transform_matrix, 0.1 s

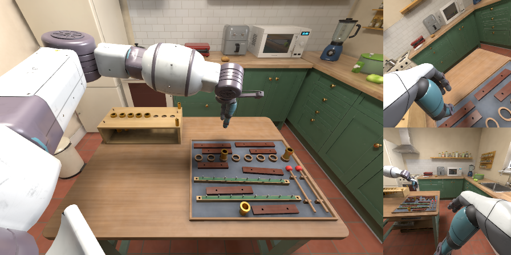R 401 -551 1152, -8 55 -83, 92 36 15, 119, tips 21 -13 152, 30 130 154, 6 130 155. L 741 307 972, 0 0 -100, -85 -53 0, 36, tips 21 -29 153, 34 -86 155, 9 -86 154. Base. Head 40 38. Camera 212 56 1371, 60 51 -61, 65 -76 0
right matrix: -0.379 0.922 -0.076 0.401 0.755 0.356 0.550 -0.551 0.535 0.151 -0.831 1.152; gripper: 0.119; thumb: 0.021 -0.013 0.152; index: 0.030 0.130 0.154; middle: 0.006 0.130 0.155
left matrix: 0.532 -0.847 0.001 0.741 -0.847 -0.532 -0.002 0.307 0.002 0.000 -1.000 0.972; gripper: 0.036; thumb: 0.021 -0.029 0.153; index: 0.034 -0.086 0.155; middle: 0.009 -0.086 0.154
base: 0.000 0.000 0.000
head: 0.705 0.662

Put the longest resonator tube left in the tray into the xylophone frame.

right matrix: -0.379 0.922 -0.075 0.401 0.755 0.355 0.552 -0.551 0.535 0.153 -0.831 1.152
left matrix: 0.531 -0.848 0.005 0.764 -0.848 -0.531 -0.004 0.256 0.006 -0.002 -1.000 0.966; middle: 0.009 -0.087 0.154
